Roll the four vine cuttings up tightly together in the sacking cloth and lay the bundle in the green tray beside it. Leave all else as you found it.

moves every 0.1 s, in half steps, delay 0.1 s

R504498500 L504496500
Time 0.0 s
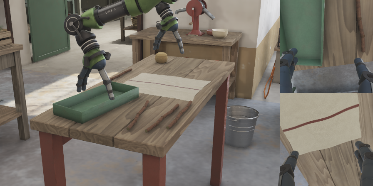C519 R534596670500600500421500562126t500425646i512574647m488574647e595511647 L463609549500600500579500439126t500575645i512426647m488426647e525513545

B501495505
B504483518
B508468533
B511456545
B513451551
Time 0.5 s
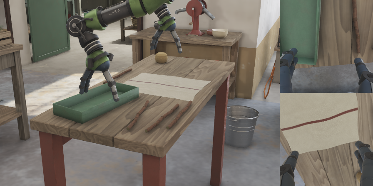C519 R530596672500600500416500554126t500425646i512574647m488574647e593511655 L470609544501600501584500446126t500575645i512426647m488426647e533513547

B512452550
B510460542
B507473528
B503489512
hold
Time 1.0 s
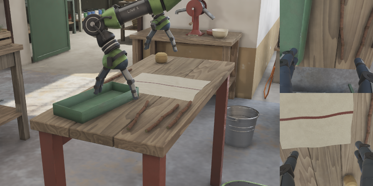C519 R524596677500600499410500543126t500425646i512574647m488574647e588511666 L482608543500600500591500458126t500575645i512426647m488426647e543513551

hold
L503498497
hold
hold
hold
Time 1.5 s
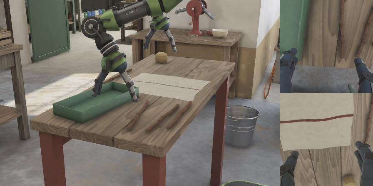C519 R524596675500600500410500543126t500425646i512574647m488574647e588511666 L481609541500600500591500457126t500575645i512426647m488426647e543513551

hold
hold
hold
hold
hold
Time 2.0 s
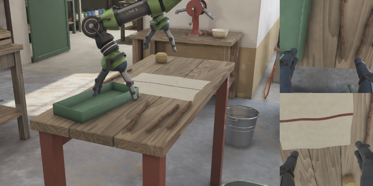C519 R524596675500600500410500543126t500425646i512574647m488574647e588511666 L481609541500600501591500457126t500575645i512426647m488426647e542513551

hold
hold
R501496503500492500500t500502501i500498501m500498501 L509500504t500498501i500502501m500502501
R497494503500486500500t500507503i500495502m500495502 L516506509500498500500t500491503i500507502m500507502
Rt500503501i500499501m500499501 L522512514500494500500t500495500i500505500m500505500
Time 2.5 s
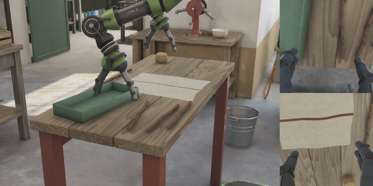C519 R524596676500600500408500540126t500427647i512572647m488572647e588510666 L482609542500600500591500458126t500573646i512428647m488428647e543513551

R499494502500492500500t500509503i500493502m500493502 L527514518501494503500
Rt500518504i500486503m500486503 L522510514t500500498i500502499m500502499
Rt500524504i500481504m500481504 Lt500499500i500499500m500499500
Rt500493496i500504497m500504497 L506500505500498500500t500490503i500507502m500507502
Rt500492497i500505498m500505498 Lt500498500i500502500m500502500
